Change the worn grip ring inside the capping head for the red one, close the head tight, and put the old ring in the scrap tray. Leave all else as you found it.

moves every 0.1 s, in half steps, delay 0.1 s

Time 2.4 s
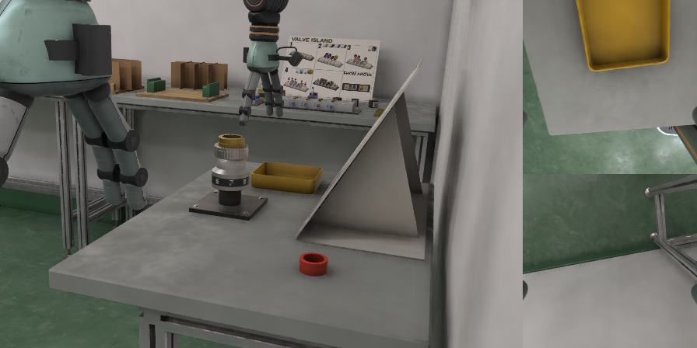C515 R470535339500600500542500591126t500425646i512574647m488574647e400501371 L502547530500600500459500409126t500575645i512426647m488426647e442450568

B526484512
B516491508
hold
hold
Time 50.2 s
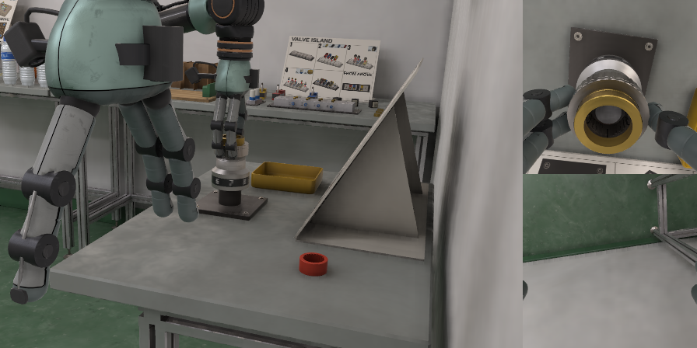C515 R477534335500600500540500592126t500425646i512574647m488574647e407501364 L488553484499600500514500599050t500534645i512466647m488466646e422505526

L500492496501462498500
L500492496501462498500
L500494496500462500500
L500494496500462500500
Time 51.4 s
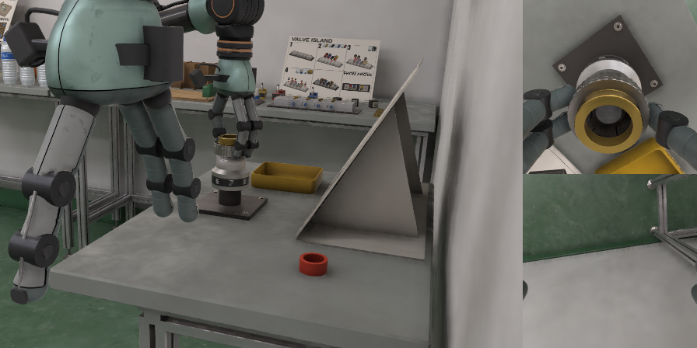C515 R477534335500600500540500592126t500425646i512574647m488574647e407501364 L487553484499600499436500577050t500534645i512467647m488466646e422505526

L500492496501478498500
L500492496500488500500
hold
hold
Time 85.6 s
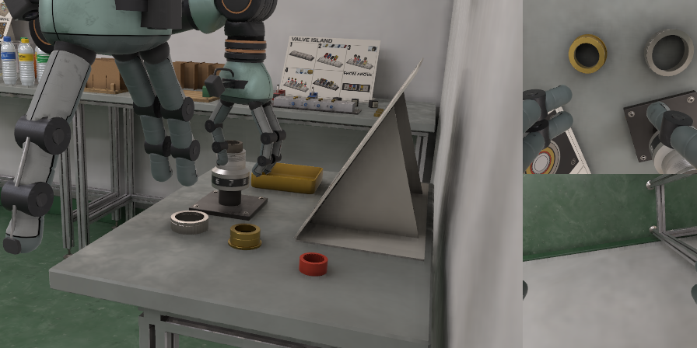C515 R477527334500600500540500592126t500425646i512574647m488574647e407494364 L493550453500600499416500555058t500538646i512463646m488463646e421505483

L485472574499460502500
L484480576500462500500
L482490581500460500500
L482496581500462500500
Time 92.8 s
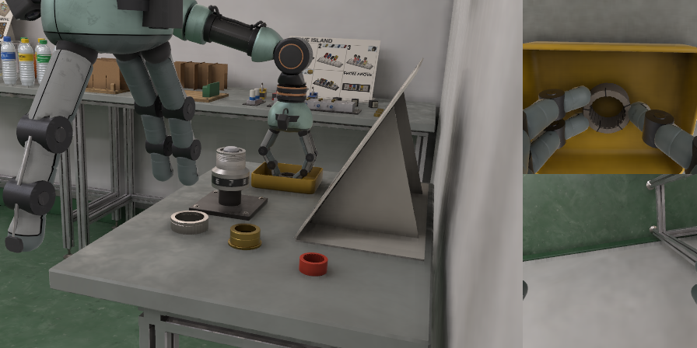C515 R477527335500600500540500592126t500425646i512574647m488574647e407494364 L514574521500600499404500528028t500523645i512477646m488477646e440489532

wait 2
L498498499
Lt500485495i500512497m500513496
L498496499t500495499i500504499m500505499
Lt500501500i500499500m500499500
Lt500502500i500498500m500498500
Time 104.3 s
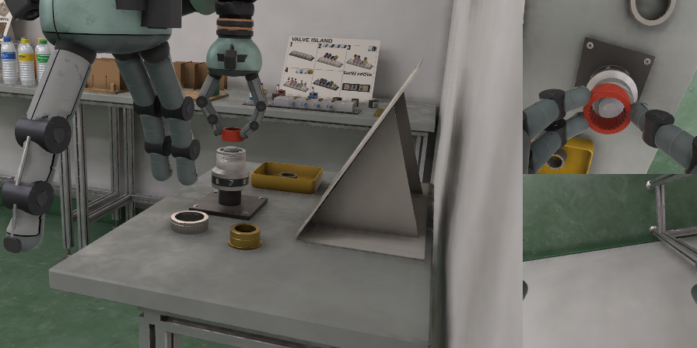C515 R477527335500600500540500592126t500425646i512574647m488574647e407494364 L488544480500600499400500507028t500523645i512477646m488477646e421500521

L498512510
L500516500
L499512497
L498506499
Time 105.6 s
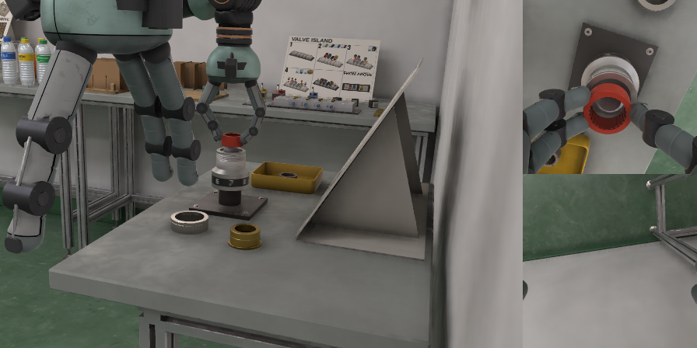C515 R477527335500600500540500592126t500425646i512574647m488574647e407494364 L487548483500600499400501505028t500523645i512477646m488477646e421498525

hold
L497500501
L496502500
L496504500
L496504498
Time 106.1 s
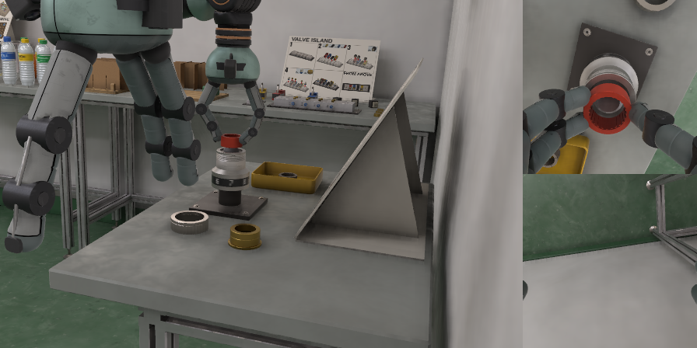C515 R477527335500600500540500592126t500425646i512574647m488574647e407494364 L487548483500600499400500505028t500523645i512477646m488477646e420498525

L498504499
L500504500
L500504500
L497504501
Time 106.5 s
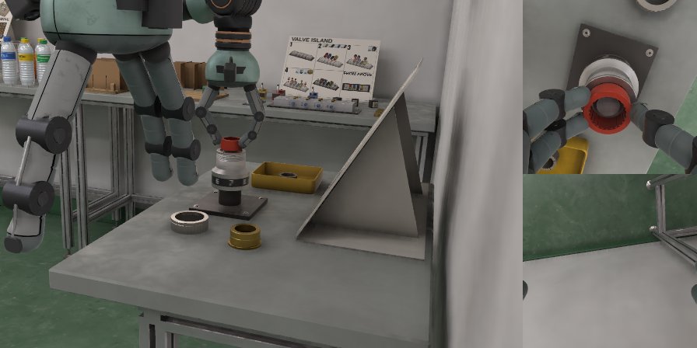C515 R477527334500600500540500592126t500425646i512574647m488574647e407494364 L487549482500600499400500505028t500523645i512477646m488477646e420498524

L496502500
L496502500
L498504499
hold
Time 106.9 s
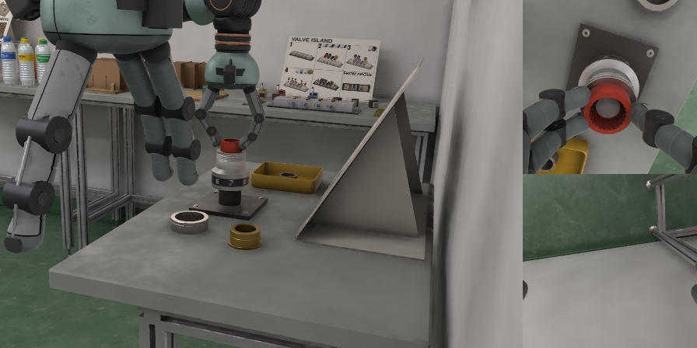C515 R477527335500600500540500592126t500425646i512574647m488574647e407494364 L487550483501600499400501505028t500523645i512478646m488477646e419499524

L498504499
hold
Li500515496m500517494
hold
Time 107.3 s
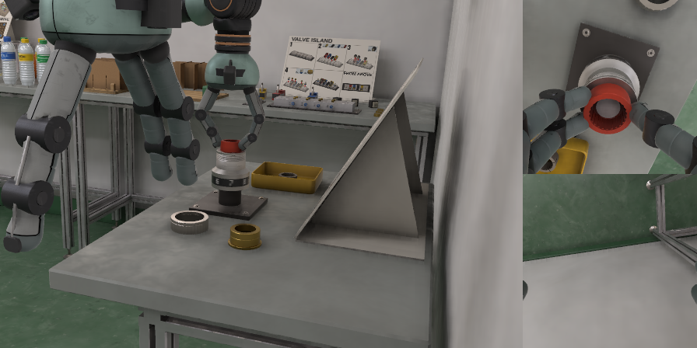C515 R477527335500600500540500592126t500425646i512574647m488574647e407494364 L487550483501600499400501505028t500523645i512478646m488477646e419499524

hold
L498502499
L498500499t500484495i500512497m500513496
Lt500495499i500504499m500505499
Lt500501500i500499500m500499500
Lt500502500i500498500m500498500
Lt500503500i500497500m500497500
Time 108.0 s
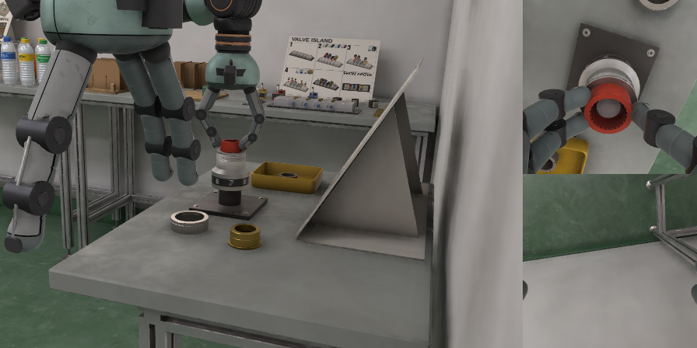C515 R477527335500600500540500592126t500425646i512574647m488574647e407494364 L487550483501600499400501505031t500525645i512477646m488477647e419499524

L497500501t500503500i500496500m500496500
Lt500511500i500490500m500489500
L497498501t500509500m500491500
hold
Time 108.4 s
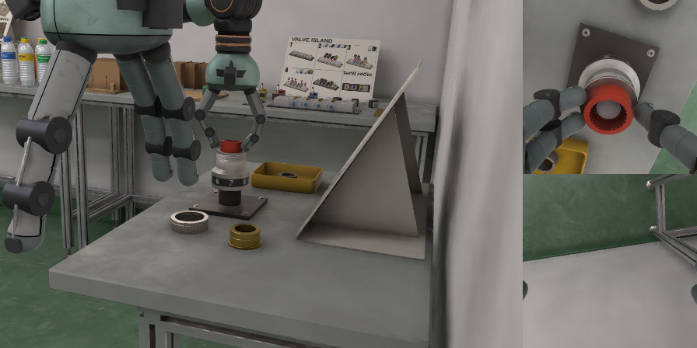C515 R477527334500600500540500592126t500425646i512574647m488574647e407494364 L487551483500600499400500505040t500529645i512472646m488472647e419499524

hold
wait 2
Lt500497500i500502500m500503500
hold
hold
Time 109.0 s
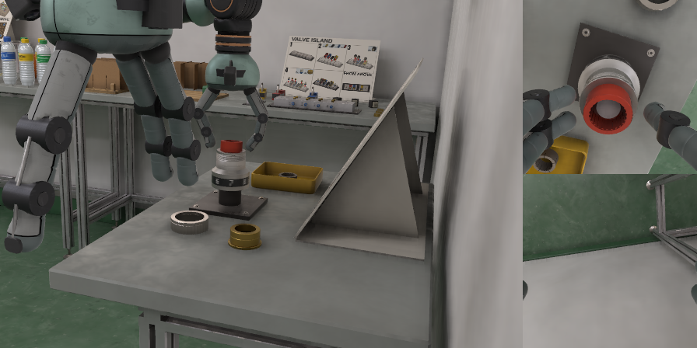C515 R477527334500600500540500592126t500425646i512574647m488574647e407494364 L487551483500600499400501505050t500534645i512467646m488467647e419499524

Lt500497499i500503500m500503499
Lt500497500m500503500
Lt500489500i500510500m500511500
Lt500489501i500511501m500511501
Lt500489500i500511500m500512500
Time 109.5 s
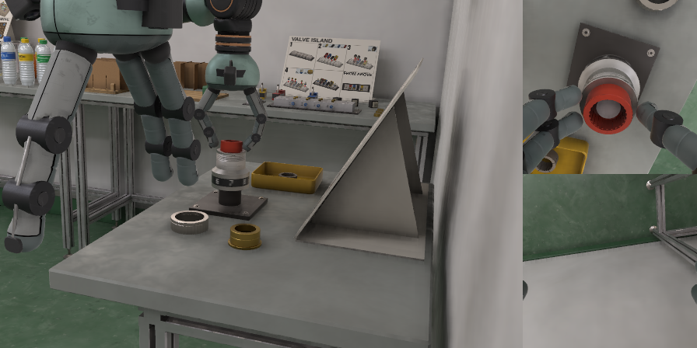C515 R477527334500600500540500592126t500425646i512574647m488574647e407494364 L487551483500600499400501505033t500525645i512475646m488475647e419499524

Lt500499500i500504500m500501500
Lt500496498i500500499m500503498
Lt500492496i500503498m500506497
Lt500492497m500506498
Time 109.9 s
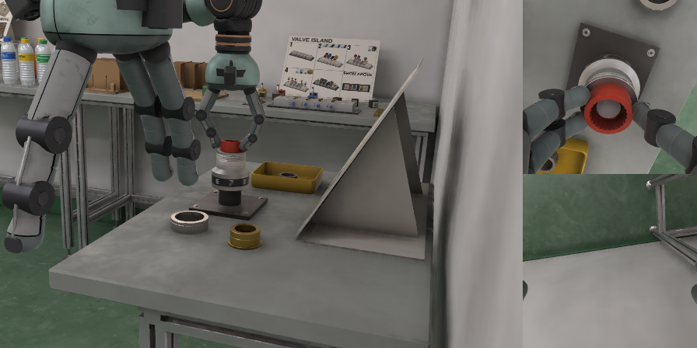C515 R477527334500600500540500592126t500425646i512574647m488574647e407494364 L487551483500600499400501505031t500524645i512476646m488476647e419499524

Lt500492498i500505499m500507498
L497498501
L499496502
L498496504
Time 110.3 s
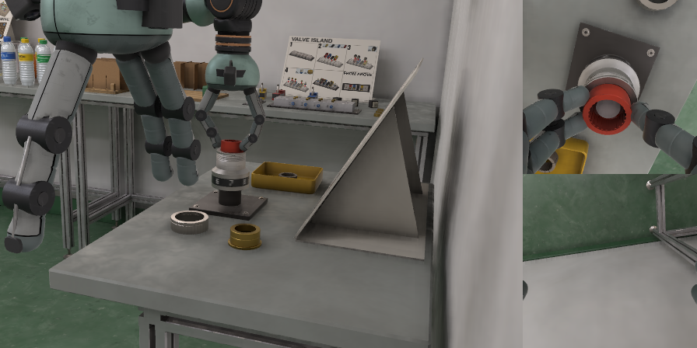C515 R477527334500600500540500592126t500425646i512574647m488574647e407494364 L487551483500600499400500505030t500524645i512476646m488476646e419499524

hold
hold
hold
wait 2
L497498503
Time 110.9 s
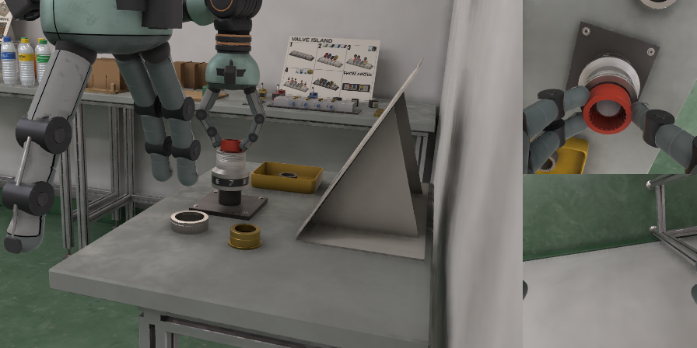C515 R477527334500600500540500592126t500425646i512574647m488574647e407494364 L487550483500600499400501505030t500524645i512476646m488476646e420498525

hold
hold
Lt500492497i500506498m500508498
Lt500493498i500505499
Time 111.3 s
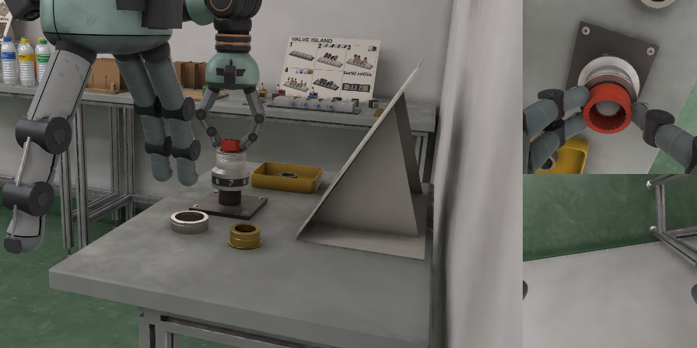C515 R477527334500600500540500592126t500425646i512574647m488574647e407494364 L487550483501600499400501505030t500524645i512476646m488476646e419498525

Lt500492497
L497500501t500491497i500506498m500509498
L497502501t500489497i500507498m500510498
hold
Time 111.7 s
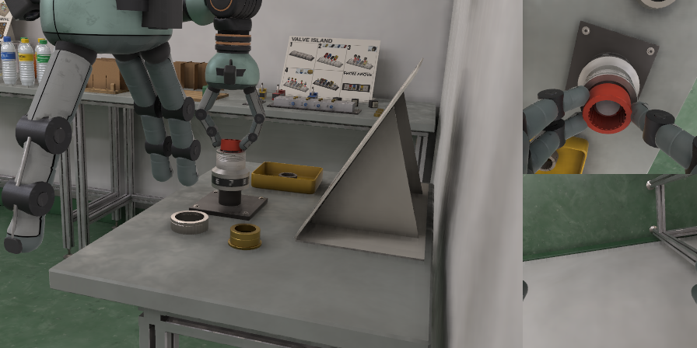C515 R477527334500600500540500592126t500425646i512574647m488574647e407494364 L487550483501600499400501505030t500523645i512476646m488476646e419498525

Lt500492498i500505499m500507498
Lt500498499i500502499m500502499
Lt500501500i500499500m500499500
Lt500502500i500498500m500498500
Lt500503500i500497500m500497500
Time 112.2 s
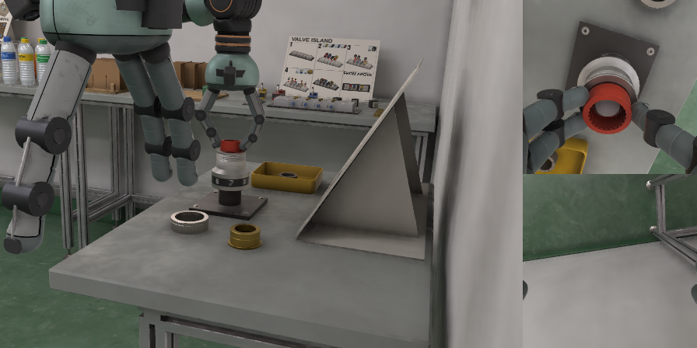C515 R477527334500600500540500592126t500425646i512574647m488574647e407494364 L487551483500600499400501505032t500524645i512476646m488475647e419498525

Lt500504500i500496500m500496500
Lt500510500i500490500m500491500
Li500492500
hold
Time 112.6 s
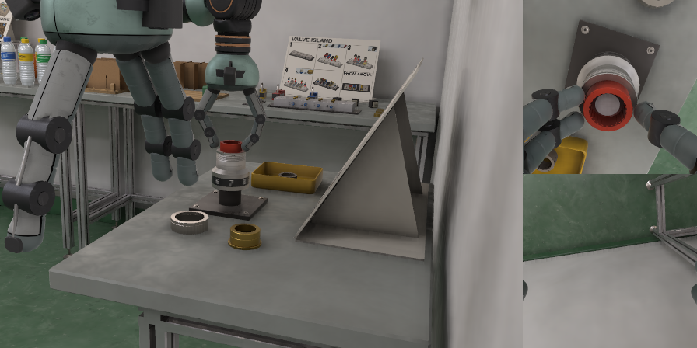C515 R477527335500600500540500592126t500425646i512574647m488574647e407494364 L487551483500600499400500505045t500531645i512469646m488469647e419498525

hold
hold
hold
L496480498500502500500t500501500i500499500m500499500
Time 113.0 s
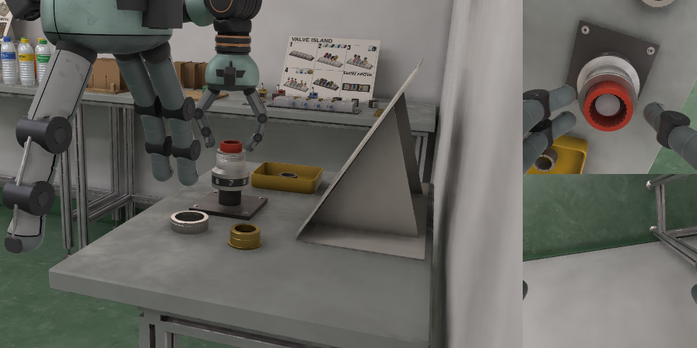C515 R477527335500600500540500592126t500425646i512574647m488574647e407494364 L487551483500600499400501505053t500535645i512466646m488465647e419498525

L497464497500506500500t500503500i500497500m500498500
L500462483500518500500
L505474465500528500500t500503500m500497500
L511486442500536500500m500498500
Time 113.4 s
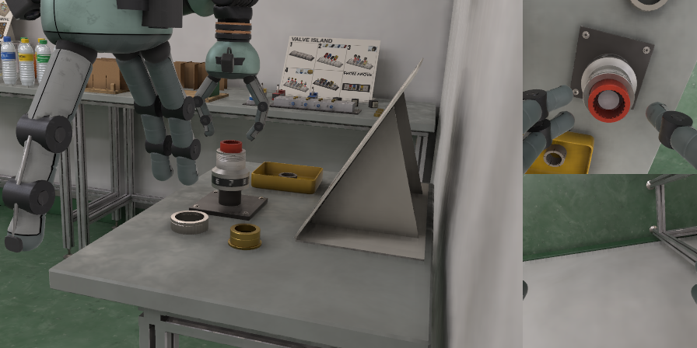C515 R477527335500600500540500592126t500425646i512574647m488574647e407494364 L487545481500600499401501513057t500538645i512463646m488464647e421498525

L512494427502540501500i500498500m500498500
L513500421502540501500
L513506421500540500500t500501500
L512520423500540500500m500499500
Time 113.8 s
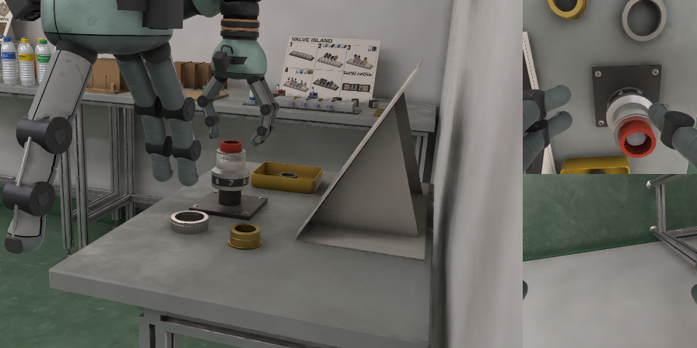C515 R477527334500600500540500592126t500425646i512574647m488574647e407494364 L490544467499600499408500540060t500539645i512462646m488462647e422505504

L511532427500540500500
L511544431501538498500
L513552436499536497500
L511562442498536499500
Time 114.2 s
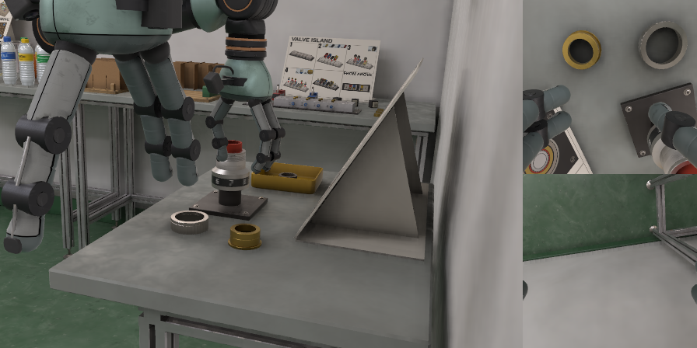C515 R477527334500600500540500592126t500425646i512574647m488574647e407494364 L493552452499600500423500564061t500539645i512462646m488462647e421505484

L509568452500532500500
L507560468501524498500
L502546484499516497500
L500536494
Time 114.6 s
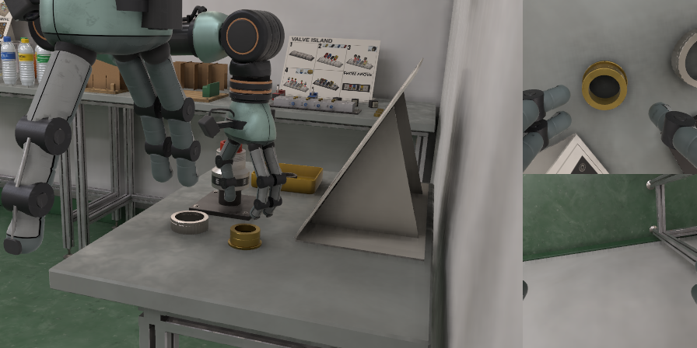C515 R477527334500600500540500592126t500425646i512574647m488574647e407494364 L495565443499600500438499578061t500539645i512462646m488462647e423504475

L500534500
L499530502
L497526501500500500500
L497520501
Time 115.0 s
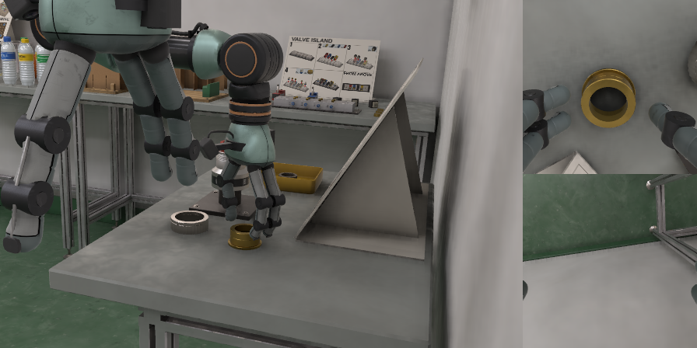C515 R477527334500600500540500592126t500425646i512574647m488574647e407494364 L495573442499600500439500580061t500539645i512462646m488462647e424504475

L499516502
hold
hold
hold
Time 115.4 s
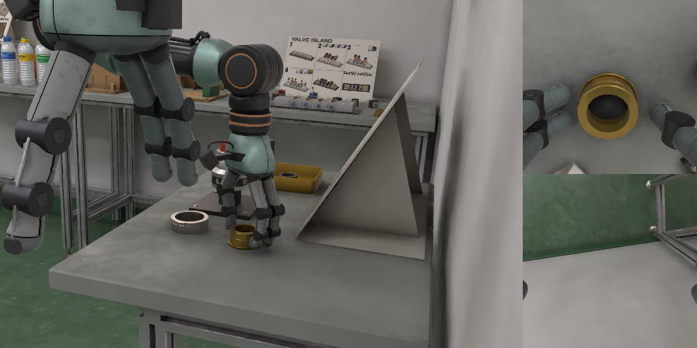C515 R477527334500600500540500592126t500425646i512574647m488574647e407494364 L496575442499600500439500580061t500539645i512462646m488462647e425504475

L496498498t500498500i500502500m500502500
Lt500492499i500506500m500506499
L496498498t500493500i500507500m500507500
Lt500488500i500512500m500512500
Lt500489501i500511501m500511501
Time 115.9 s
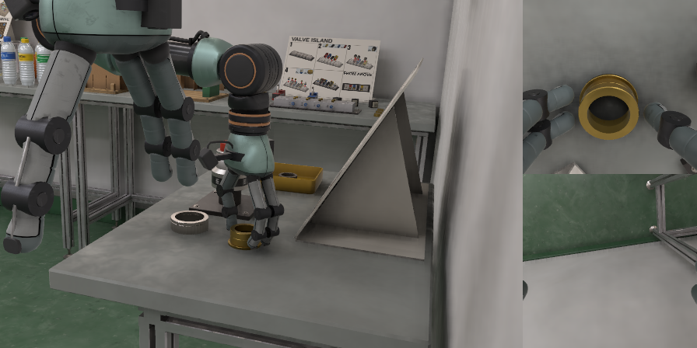C515 R477527334500600500540500592126t500425646i512574647m488574647e407494364 L495575442499600500439500580051t500534645i512466646m488466646e425504475

Lt500490500i500511500m500511500
Lt500495499i500503499m500503499
Lt500487495i500508497m500509497
Lt500480492i500514495m500515495
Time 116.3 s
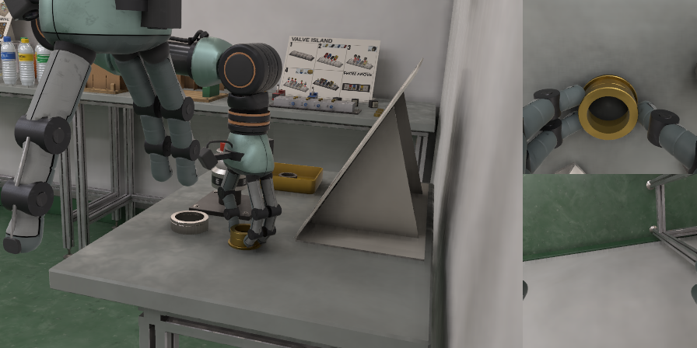C515 R477527334500600500540500592126t500425646i512574647m488574647e407494364 L495575442499600500439500580038t500527645i512473647m488472647e424504475

hold
Lt500479493i500517495m500518495
hold
hold
L497482501
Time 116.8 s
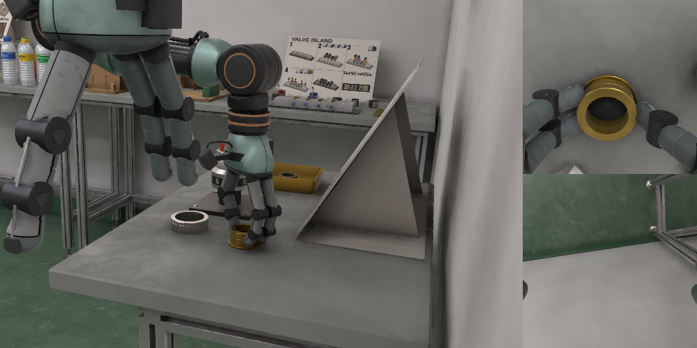C515 R477527334500600500540500592126t500425646i512574647m488574647e407494364 L495575442499600500439500580036t500526645i512473646m488473647e424504475

L497462501
L496436505500496500500
L495422511500492500500
L495416522500484500500
